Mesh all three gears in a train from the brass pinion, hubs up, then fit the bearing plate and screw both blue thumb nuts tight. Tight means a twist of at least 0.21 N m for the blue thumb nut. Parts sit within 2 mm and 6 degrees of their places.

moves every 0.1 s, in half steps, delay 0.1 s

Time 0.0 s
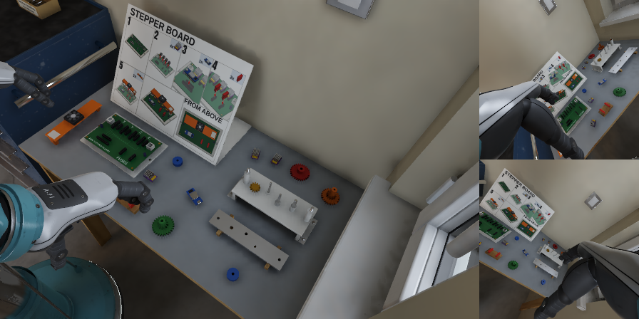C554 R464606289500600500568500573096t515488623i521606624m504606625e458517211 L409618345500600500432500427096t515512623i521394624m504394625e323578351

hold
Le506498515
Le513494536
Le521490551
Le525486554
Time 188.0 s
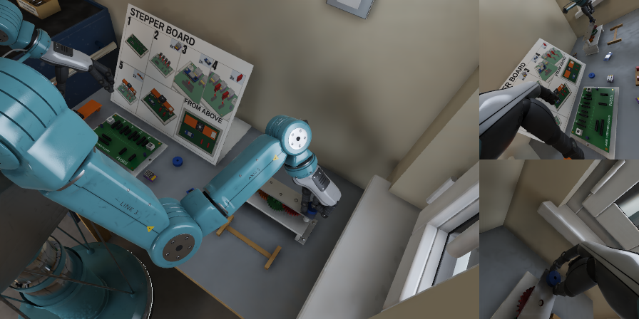C554 R555671334500600500581500441007t504531625i525561626m507545569e480640303 L413655401500600500405500467096t515512623i521394624m504394625e322631392

Rt512509497i493491496
Rt511510497i494490496
Rt510511497
Rt508512497i498489497
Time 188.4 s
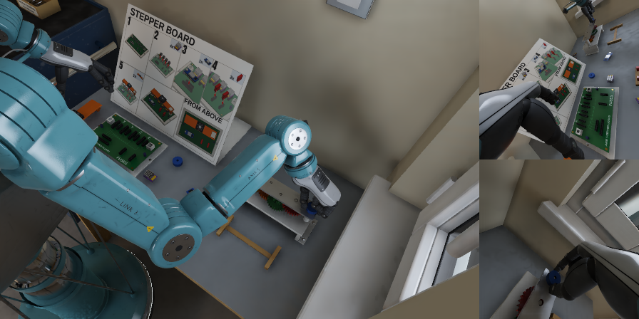C554 R555671334500600500581500441011t512528625i517564626m507545569e480640303 L413655401500600500405500467096t515512623i521394624m504394625e322631392

Rt503498500i498502500
Rt502495500i499505500
Rt501495500i501504500
Rt496498500i506502500
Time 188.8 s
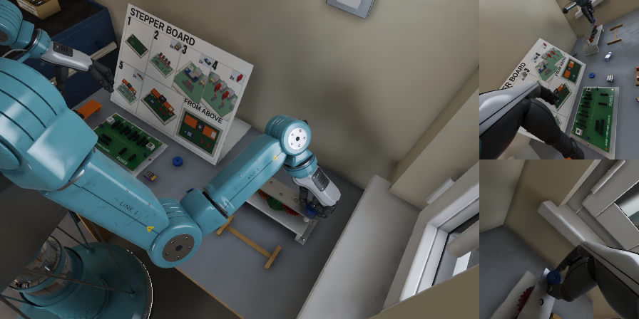C554 R555671335500600500581500441018t514524625i515568626m507545569e480640303 L413655401500600500405500467096t515512623i521394624m504394625e322631392

Rt488502500i511498500
Rt485507500i514494500
Rt489509500i511492500
Rt497509499i504492499
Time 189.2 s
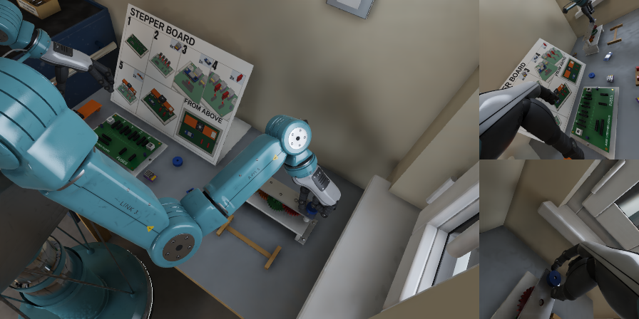C554 R555671334500600500581500441011t499528625i530563626m507545569e480640303 L413655401500600500405500467096t515512623i521394624m504394625e322631392

Rt505511499i497490498
Rt509512499i493488497
Rt510507500i493490497
hold
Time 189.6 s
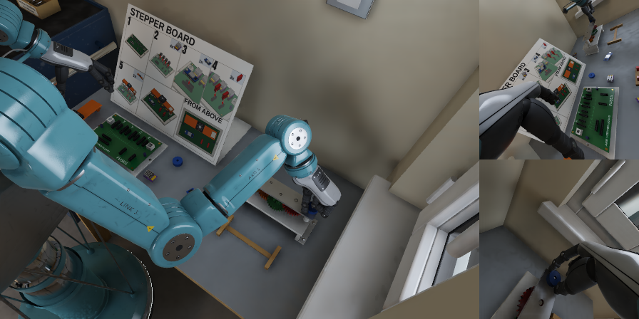C554 R555671334500600500581500441003t501534625i529560626m507545569e480640303 L413655401500600500405500467096t515512623i521394624m504394625e322631392

Rt510506499i494491497
Rt511507498i494491496
Rt511507498i493491496
Rt512508497i494490496
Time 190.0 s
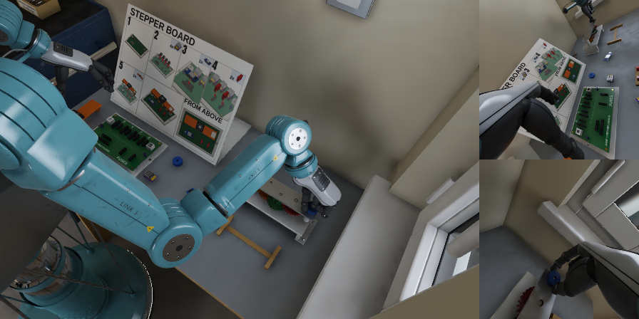C554 R555671334500600500581500441008t505531625i524563626m507545569e480640303 L413655401500600500405500467096t515512623i521394624m504394625e322631392

Rt511509497i494489496
Rt510510497i495489496
Rt509511497
Rt504499500i498500500
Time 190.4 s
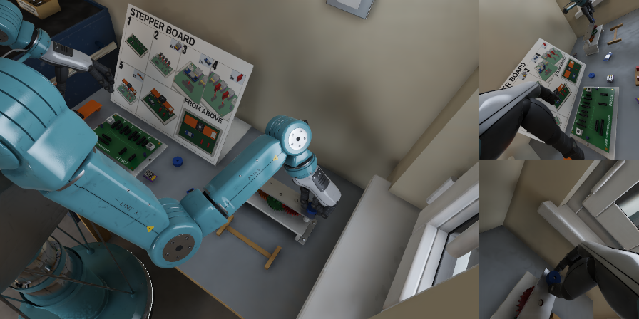C554 R555671334500600500581500441011t513528625i516565626m507545569e480640303 L413655401500600500405500467096t515512623i521394624m504394625e322631392

Rt501496500i499503500
Rt500495500i500504500
Rt497497500i503503500
Rt491500500i509500500
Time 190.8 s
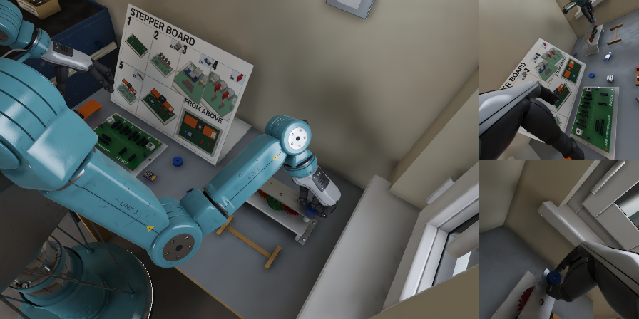C554 R555671335500600500581500441018t514524625i516568626m507545569e480640303 L413655401500600500405500467096t515512623i521394624m504394625e322631392

Rt486505500i514495500
Rt486508500i513493500
Rt493508499i507492499
Rt502510499i499491498
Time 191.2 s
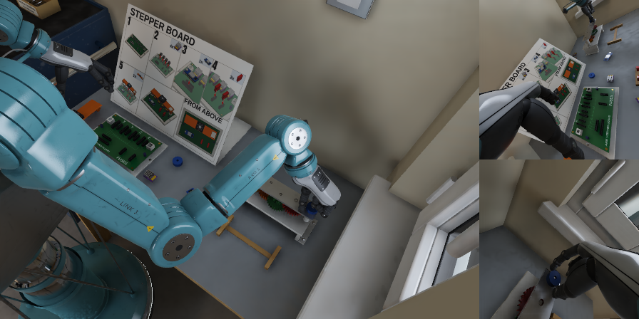C554 R555671334500600500581500441008t498530625i531562626m507545569e480640303 L413655401500600500405500467096t515512623i521394624m504394625e322631392

Rt508512499i494488497
Rt509511499i493488497
Rt509506500i494491498
Rt510506499i494492497
